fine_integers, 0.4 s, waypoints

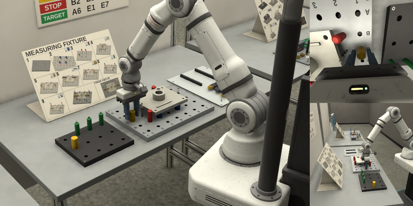R 556 -41 48, 0 0 -100, 26 97 0, 34. Camera -390 1185 949, 49 -72 -48, -83 -56 0
55633,-4138,4842,-4036,-31103,-39,3443

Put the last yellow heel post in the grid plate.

55643,-4139,5790,-4042,-31114,-73,3609
